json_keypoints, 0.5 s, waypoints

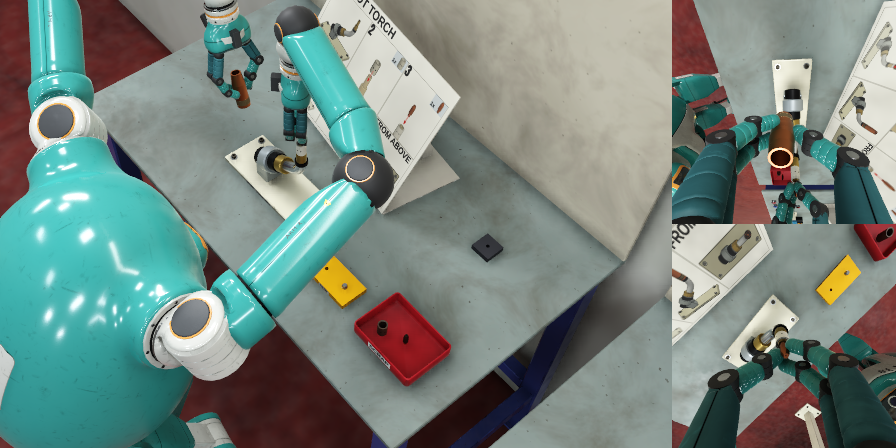R 443 85 1022, -6 -8 -100, -65 -76 10, 0, tips 0 -9 145, 12 10 146, -12 0 144. L 414 243 1027, 0 -26 -97, 100 0 0, 13, tips 0 16 145, 12 -12 146, -12 -16 146. Base. Camera -132 -826 2233, 35 47 -81, 82 -57 2
{"right": {"points": [449.9, 93.8, 1141.3, 449.4, 92.3, 1020.9, 436.5, 77.1, 1022.8], "thumb": [0.0, -8.9, 144.6], "index": [11.5, 9.8, 146.2], "middle": [-11.5, 0.5, 144.1]}, "left": {"points": [413.8, 273.5, 1143.2, 430.5, 242.6, 1027.2, 397.1, 242.6, 1027.2], "thumb": [0.0, 16.4, 144.6], "index": [11.5, -12.4, 145.8], "middle": [-11.5, -15.8, 146.1]}, "base": [0.0, 0.0, 0.000]}

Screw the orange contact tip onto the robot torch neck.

{"right": {"points": [454.7, 91.8, 1140.3, 453.2, 90.6, 1019.9, 436.2, 80.2, 1021.9], "thumb": [0.0, -2.3, 141.2], "index": [11.5, 0.5, 142.4], "middle": [-11.5, -1.9, 142.5]}, "left": {"points": [413.8, 273.5, 1143.5, 423.8, 242.6, 1027.6, 403.8, 242.6, 1027.6], "thumb": [0.0, -12.7, 128.6], "index": [11.5, 8.5, 135.8], "middle": [-11.5, 15.1, 129.1]}}
